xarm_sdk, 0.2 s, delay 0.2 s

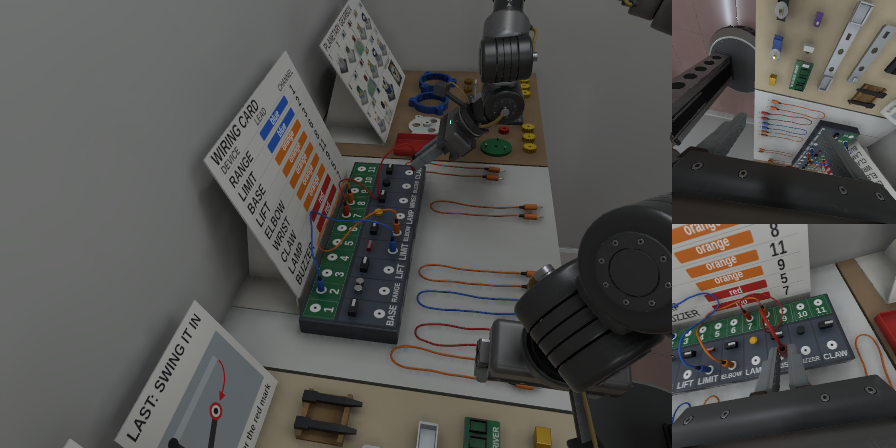R 568 -192 127, 72 1 -70, 1 -100 0, 12. L 379 392 244, 0 -42 -91, 100 0 0, 100. Base. Camera 469 762 739, 23 -75 -63, -97 -23 -8
right.set_servo_cartesian([567.9, -192.3, 127.0, 179.9, -45.9, 0.6])
right.set_gripper_position(90)
left.set_servo_cartesian([379.5, 392.3, 243.8, -180.0, 25.0, 90.1])
left.set_gripper_position(773)
base.move(0.0, 0.0, 0.0)

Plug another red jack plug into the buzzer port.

right.set_servo_cartesian([570.6, -197.8, 125.6, 179.9, -45.9, 0.6])
right.set_gripper_position(4)
left.set_servo_cartesian([379.5, 392.2, 243.8, -180.0, 25.0, 90.1])
base.move(0.1, 0.0, 0.0)
